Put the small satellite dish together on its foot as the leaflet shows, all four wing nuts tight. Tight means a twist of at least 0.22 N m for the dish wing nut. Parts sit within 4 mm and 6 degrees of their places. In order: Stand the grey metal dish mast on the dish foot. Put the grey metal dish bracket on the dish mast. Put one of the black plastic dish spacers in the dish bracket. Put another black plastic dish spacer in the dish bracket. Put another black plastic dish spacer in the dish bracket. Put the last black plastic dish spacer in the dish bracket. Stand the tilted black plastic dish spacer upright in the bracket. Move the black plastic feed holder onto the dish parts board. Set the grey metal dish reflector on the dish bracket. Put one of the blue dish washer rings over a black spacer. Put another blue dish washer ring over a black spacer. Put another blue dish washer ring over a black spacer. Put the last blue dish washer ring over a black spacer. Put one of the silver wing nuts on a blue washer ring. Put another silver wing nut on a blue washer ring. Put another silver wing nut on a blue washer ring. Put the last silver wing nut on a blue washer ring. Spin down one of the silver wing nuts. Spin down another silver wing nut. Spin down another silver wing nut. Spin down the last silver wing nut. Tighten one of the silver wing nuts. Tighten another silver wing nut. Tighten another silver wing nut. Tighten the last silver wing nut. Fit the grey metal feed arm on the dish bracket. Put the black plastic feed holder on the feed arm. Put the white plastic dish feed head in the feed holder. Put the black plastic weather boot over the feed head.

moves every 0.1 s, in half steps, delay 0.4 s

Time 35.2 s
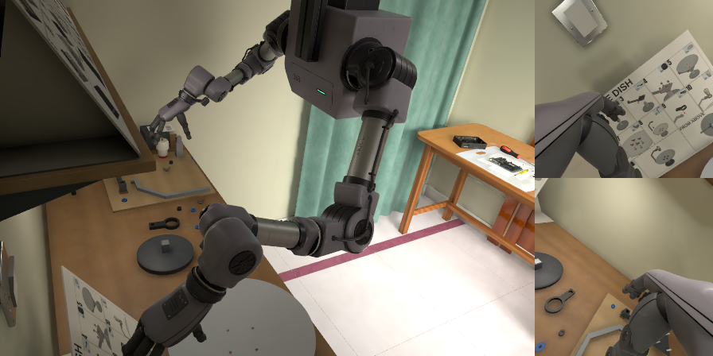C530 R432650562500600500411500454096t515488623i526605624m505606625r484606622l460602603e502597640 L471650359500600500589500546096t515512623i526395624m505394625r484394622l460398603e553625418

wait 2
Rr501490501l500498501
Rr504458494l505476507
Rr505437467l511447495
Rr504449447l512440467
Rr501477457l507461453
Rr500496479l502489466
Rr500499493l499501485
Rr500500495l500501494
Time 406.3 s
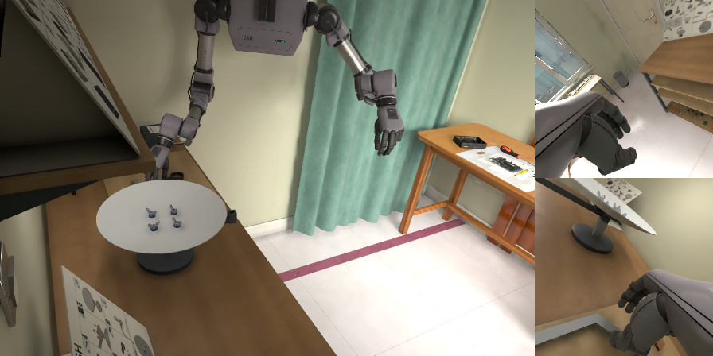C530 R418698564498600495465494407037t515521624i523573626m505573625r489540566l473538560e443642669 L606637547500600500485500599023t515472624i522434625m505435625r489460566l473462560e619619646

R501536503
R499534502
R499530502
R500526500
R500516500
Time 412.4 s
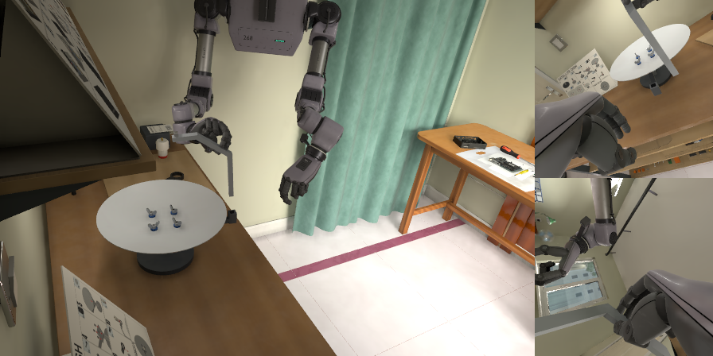C530 R480628509532513406562422510008t514535624i521558625m505558624r488543556l472540551e445638633 L533663504500600499575500567023t515472624i522434625m505435625r489460566l473462560e549620598

hold
R498502499
hold
R500500500
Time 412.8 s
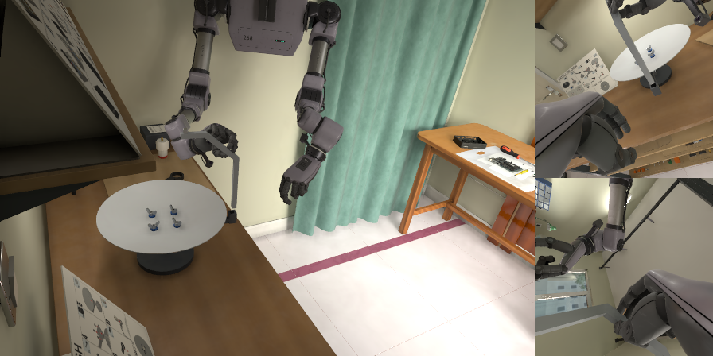C530 R484629504536496407564428527008t514535624i521558625m505558624r488543556l472540551e444633621 L533663504500600500575500567023t515472624i522434625m505435625r489460566l473462560e549620598

hold
L501500498
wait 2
Ri499482492
hold
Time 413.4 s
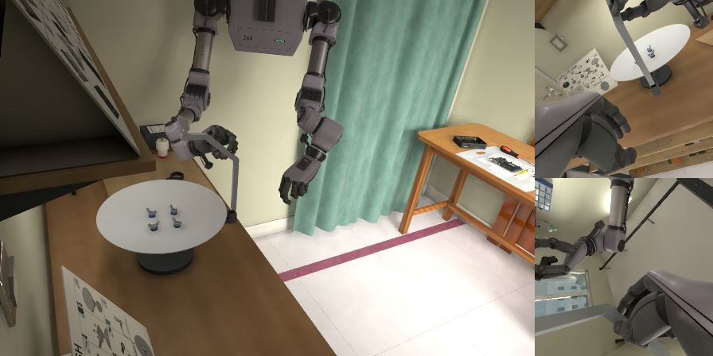C530 R484630504536497407564428527008t514535624i521558625m505558624r488543556l472540551e444633620 L533663504500600500575500567023t515472624i522434625m505435625r489460566l473462560e549620598

hold
R500502496502498501500
R499506491
R497508490502498501500
R498510493504498501500
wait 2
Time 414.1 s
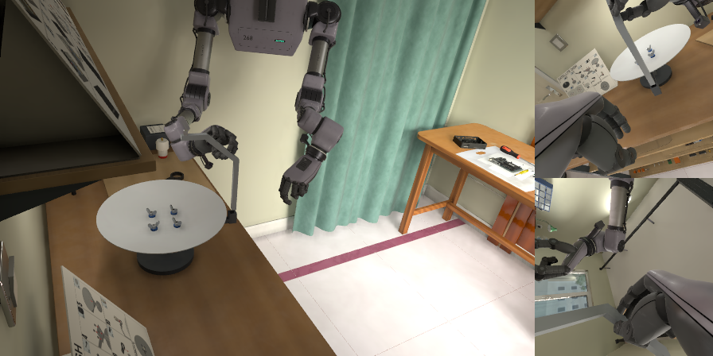C530 R484630504537497407564428527008t514535624i521558624m505557624r488543556l472540551e444633620 L533663504500600500575500567023t515472624i522434625m505435625r489460566l473462560e549620598

hold
R498502499
R497504501
R497504501t506535482m500481489
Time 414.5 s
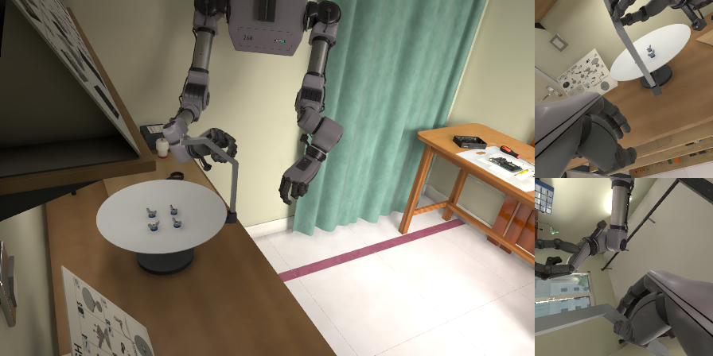C530 R484632502538499407564428527008t514535624i521558624m505557624r488543556l472540551e444631618 L533663504500600500575500567023t515472624i522434625m505435625r489460566l473462560e549620598

R499506502
R500508500
R500508500
R501508498
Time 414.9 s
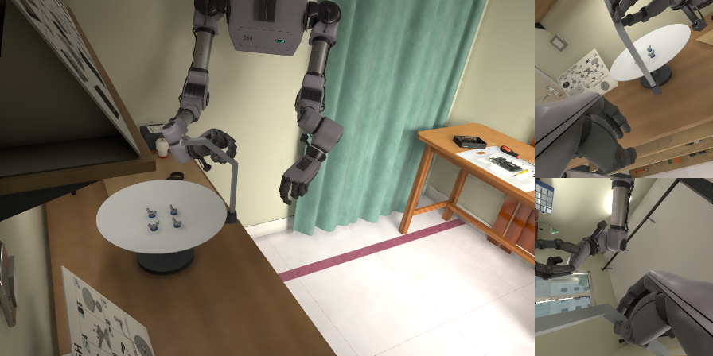C530 R484632503538499407564428527008t514535624i521558624m505557624r488543556l472540551e443631618 L533663504500600500575500567023t515472624i522434625m505435625r489460566l473462560e549620598

R501510498
R500510500
R499512502
R499512502
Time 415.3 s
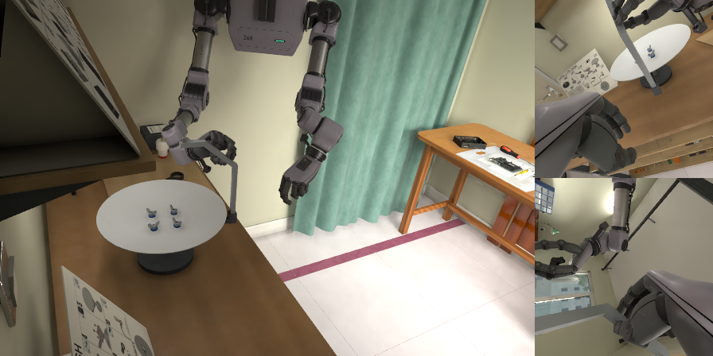C530 R483634503538499407564428527008t515535624i521558624m505557624r488543556l472540551e443631618 L533663504500600500575500567023t515472624i522434625m505435625r489460566l473462560e549620598

R502512501
R503510499
R501508498
R500508500
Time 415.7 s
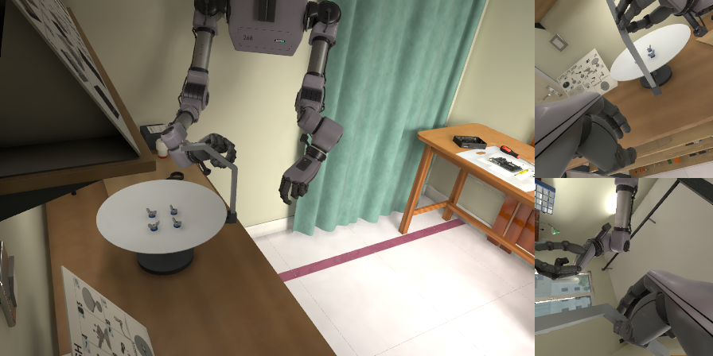C530 R483637503538499407564428527008t515535624i521558624m505557624r488543556l472540551e443631617 L533663504500600500575500567023t515472624i522434625m505435625r489460566l473462560e549620598

R500510500
R500510500
R500498500
hold
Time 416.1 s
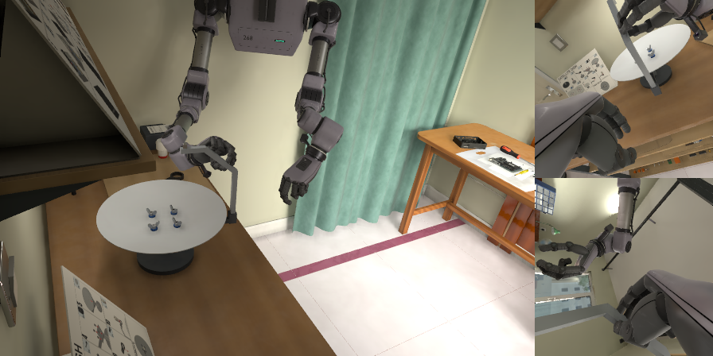C530 R484639503538499407564428527008t515535624i521558625m505557624r488543556l472540551e443630616 L533663504500600500575500567023t515472624i522434625m505435625r489460566l473462560e549620598

hold
hold
hold
hold
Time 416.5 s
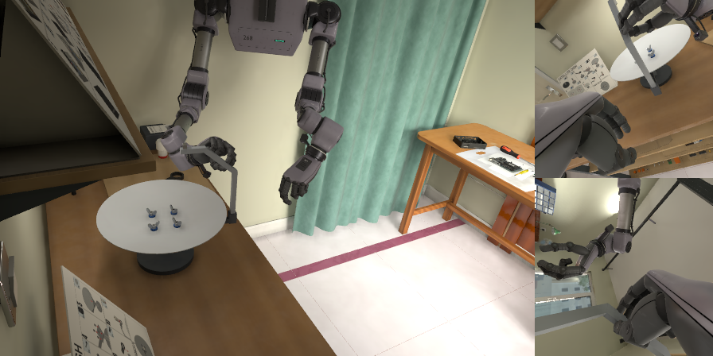C530 R484639503538499407564428527008t515535624i521558624m505557624r488543556l472540551e443630616 L533663504500600500575500567023t515472624i522434625m505435625r489460566l473462560e549620598

R501500496t503522491i499489495m500488494
Rt500504499i500498499m500498499
Rt500499500i500501500m500501500
hold
Rt500500499i500501500
Rt500499500m500501500
Rt500497500i500504500m500504500
Rt500492500i501509500m500509500r500498504l500499503
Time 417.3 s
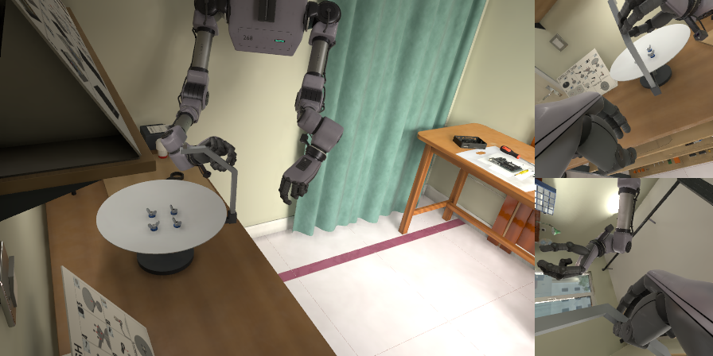C530 R484639503538499407564428527012t515533624i522560625m505559625r488543556l472540551e443630616 L533663504500600500575500567023t515472624i522434625m505435625r489460566l473462560e549620598

Rt501489500i501511500m500511500r500497506l501498505
Ri501509501m500509501r500497506l500498506
Ri500504501r500499506l500499505
Rt500499500
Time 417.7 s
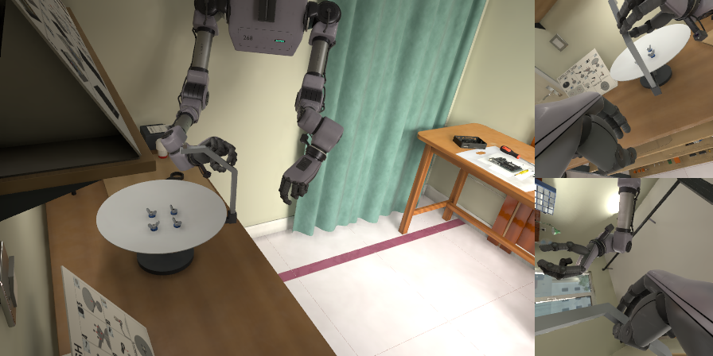C530 R484639502538499407564428527017t514531624i522562625m505562625r488543556l472540551e443630616 L533663504500600500575500567023t515472624i522434625m505435625r489460566l473462560e549620598

R496500511r500500503l500500502
R485500539r500500502
R474504563511502498500i500501500m500501500
R466510575537504493500
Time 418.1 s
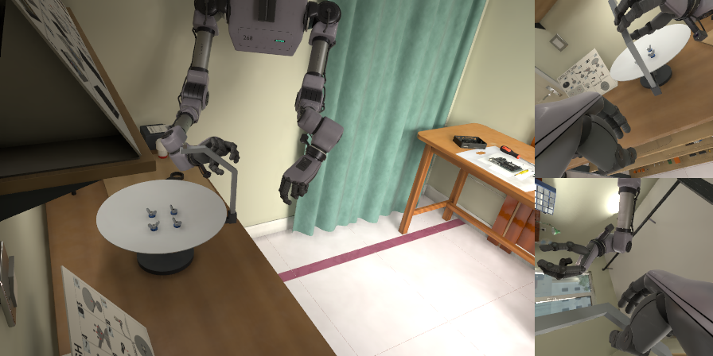C530 R484639502538499407564428527037t515521624i523573626m505572625r489540563l473538558e443630616 L533663504500600500575500567023t515472624i522434625m505435625r489460566l473462560e549620598

R458512572556508487500t500499501
R455512564563514481500
R453514557562518476500i500501500m500501500
R452518553558524471500
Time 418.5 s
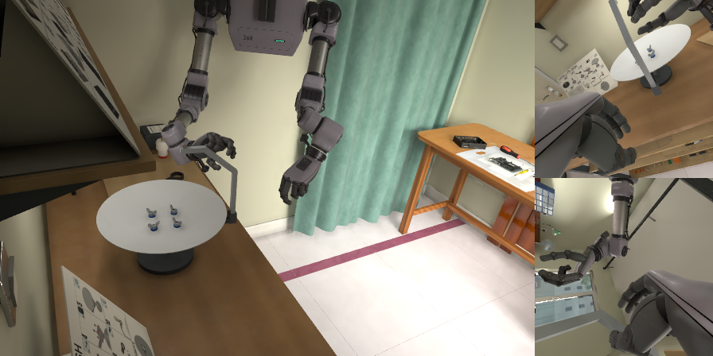C530 R480640512537506407563425521037t515521624i523573626m505573626r489540566l473538559e442635626 L533663504500600500575500566023t515472624i522434625m505435625r489460566l473462560e549620598

R450524554556532464500t500499500
R449530556550540459500
R444534558546544457500i500501500m500501500
R443534555542546456500
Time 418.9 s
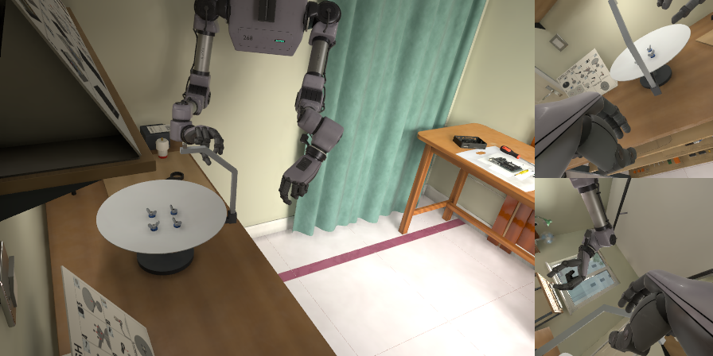C530 R468645527531546417547417472039t515520625i523574626m505574626r489540566l473538559e443642654 L533663504500600500575500567023t515472624i522434625m505435625r489460566l473462560e549620598

R442536553542550456500t500499500
R444540554541550460500
R443542555543552460500i500501500m500501500
R443542555542554462500
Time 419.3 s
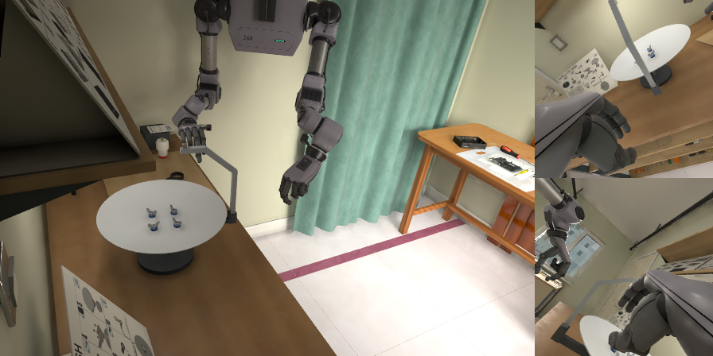C530 R458651539526563426513422438040t515519625i523575626m505574626r489540566l473538559e451642667 L533663504500600500575500567023t515472624i522434625m505435625r489460566l473462560e549620598

R448542553541556466500t500499500
R449546551542560469500
R449548551540562472500
R449546549537562475500
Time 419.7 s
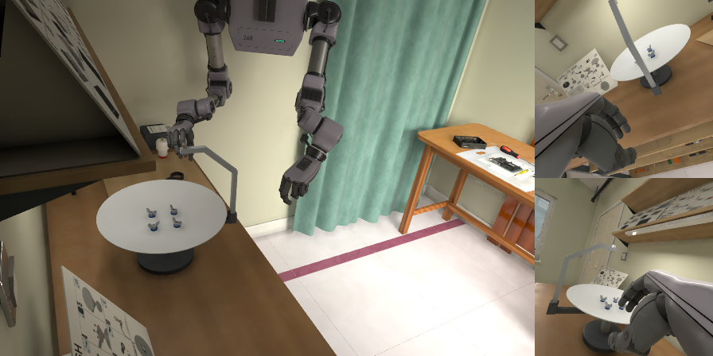C530 R445660552523575439465448422042t515518625i523575626m505575626r489540566l473538559e461640677 L533663504500600500575500567023t515472624i522434625m505435625r489460566l473462560e549620598

R454546549536564477500
R458544548536568479500
R467544549534568483500
R473544550535570485500
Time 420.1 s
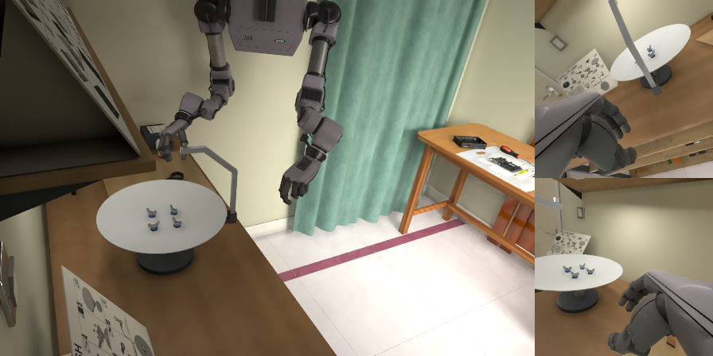C530 R434669564519586452425481437043t515518625i523576626m505576626r489540566l473538559e464638681 L533663504500600500575500567023t515472624i522434625m505435625r489460566l473462560e549620598

R477544549536570490500
R484544543534570494500
R490544539534570500500
R496548533530566505500
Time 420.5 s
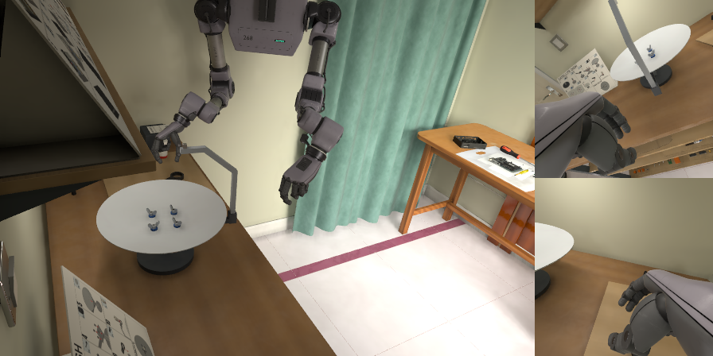C530 R424679576512594467401507485043t515518625i523576626m505576626r489540566l473538559e464640675 L533663504500600500575500567023t515472624i522434625m505435625r489460566l473462560e549620598

R500556528527558508500
R501556513518534504500
R501550503508514501500
R502530501
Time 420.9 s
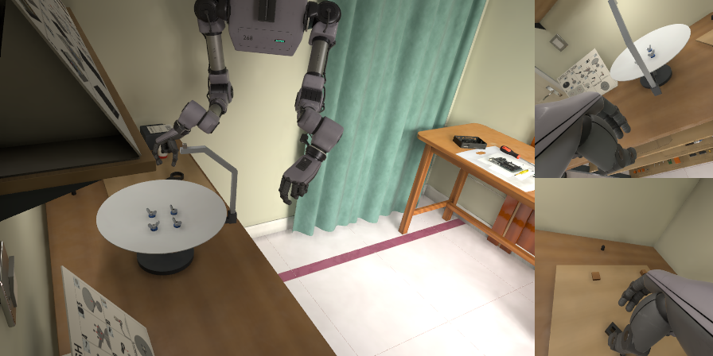C530 R421687585502599483405507532043t515518625i523576626m505576626r489540566l473538559e463641666 L533663504500600500575500567023t515472624i522434625m505435625r489460566l473462560e549620598

R502510501
hold
hold
hold
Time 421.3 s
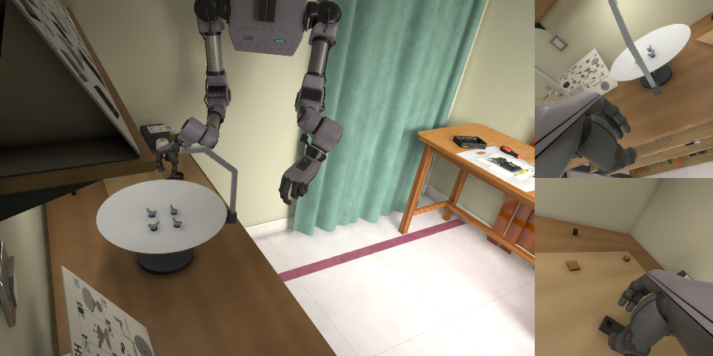C530 R421698588496600493415500552043t515518625i523576626m505576626r489540566l473538559e461642657 L533663504500600500575500567023t515472624i522434625m505435625r489460566l473462560e549620598

hold
R498500499
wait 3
R500520500
R499540497
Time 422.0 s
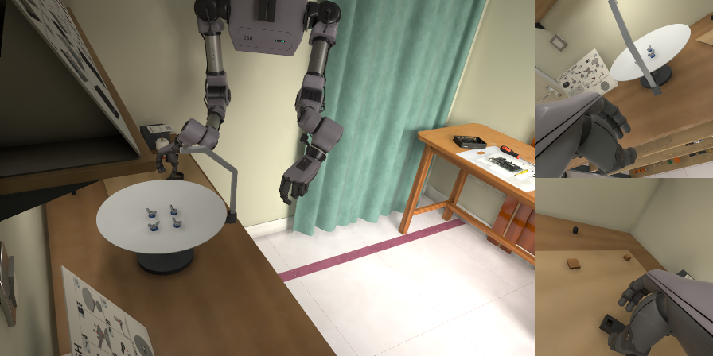C530 R421698588497600493415501552043t515518625i523576626m505576626r489540566l473538559e461642657 L533663504500600500575500567023t515472624i522434625m505435625r489460566l473462560e549620598

R499546497502502501500
R499538497
R499522497500500500500
hold
hold
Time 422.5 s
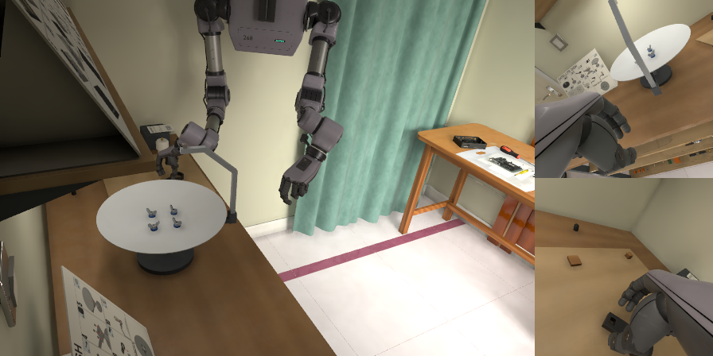C530 R420704588497600494415500552043t515518625i523576626m505576626r489540566l473538559e460642655 L533663504500600500575500567023t515472624i522434625m505435625r489460566l473462560e549620598

Rt500503500i500497500m500498500
Rt500506500i499494500m500494500
hold
Rt500506500i499494500m500494500
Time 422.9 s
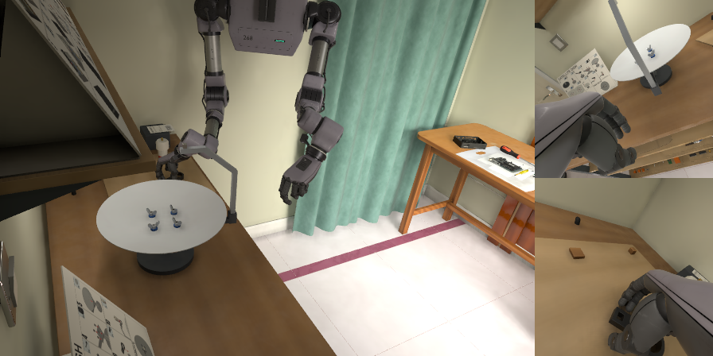C530 R420708587496600494415500552043t515518625i523576626m505576626r489540566l473538559e460642654 L533663504500600500575500567023t515472624i522434625m505435625r489460566l473462560e549620598

Rt500505500i499494500m500494500
Rt500505500i499494500m500494500
Rt500506500i499493500m500494500
Rt500506500i499493500m500494500
Rt500502499i500498499m500498499
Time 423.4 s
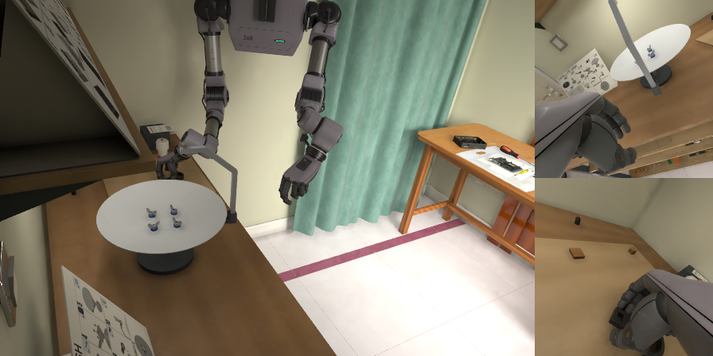C530 R420708587496600494415500552031t515524625i522570626m505570626r489540566l473538559e460642655 L533663504500600500575500567023t515472624i522434625m505435625r489460566l473462560e549620598

Rt502517495i499492497m500493497r500500499l500500499
Rt504532487i499485494m500486493r500500497l500500497
Rt505541480i498480491m500481490
R500500500t505539481i498479491r500500497
